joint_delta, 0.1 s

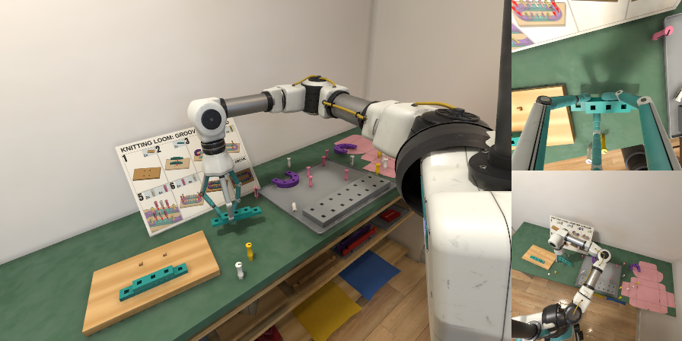R joints 111 44 -94 100 -83 92 37, 547 -139 862, -1 0 -100, -95 -33 1, 29, tips 0 -20 198, 17 8 198, -21 12 199. Torso joints 206. Base. Camera 159 288 1271, 48 -76 -44, -87 -49 -11

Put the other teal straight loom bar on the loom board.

R496386501391500495485485t500505499i493500498m512492496 B500500500
